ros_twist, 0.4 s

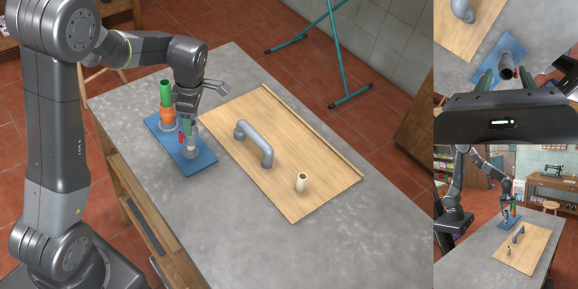R 517 33 147, 0 0 -100, -89 -46 0, 59. Base. Camera -35 -462 958, 51 37 -77, 62 -79 3

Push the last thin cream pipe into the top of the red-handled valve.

twist: {linear: {x: 0.029, y: -0.103, z: 0.058}, angular: {x: 0.00, y: 0.00, z: 0.00}}
gripper: {position: 0.048}
cmd_vel: {linear: {x: 0.000, y: 0.000}, angular: {z: 0.000}}
